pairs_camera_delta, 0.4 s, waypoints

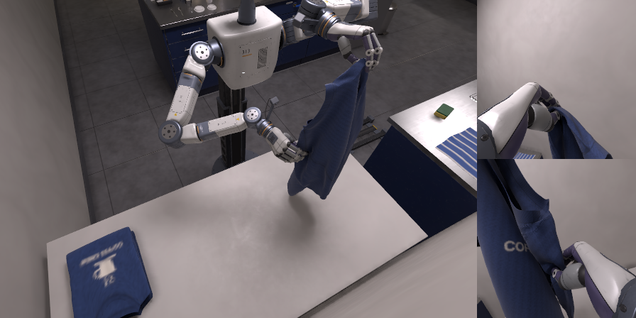R 232 -26 924, 88 41 25, -2 55 -84, 0, tips 16 50 119, 20 60 125, 4 57 125, -12 54 122, -27 55 109. L 322 -234 666, 34 93 15, -63 10 77, 0, tips 14 -49 120, 19 -59 126, 4 -59 125, -12 -52 122, -28 -55 109. Base. Camera 1183, 0 -59 -81

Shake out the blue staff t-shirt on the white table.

R: position x=-44 y=-1 z=-45 rotation rx=-7.0 ry=-3.2 rz=+3.5 thumb thumb_x=+3 thumb_y=+22 thumb_z=-13 index index_x=+0 index_y=-21 index_z=-9 middle middle_x=+0 middle_y=-8 middle_z=-4 ring ring_x=+0 ring_y=+1 ring_z=+0 little little_x=+0 little_y=+0 little_z=+0 | L: position x=+15 y=-2 z=+6 rotation rx=+0.2 ry=+3.3 rz=+1.7 thumb thumb_x=+5 thumb_y=-22 thumb_z=-12 index index_x=+0 index_y=+21 index_z=-9 middle middle_x=+1 middle_y=+9 middle_z=-4 ring ring_x=+0 ring_y=-1 ring_z=+0 little little_x=+0 little_y=+0 little_z=+0 | base forward=+0 left=+0 turn_left=+0.0
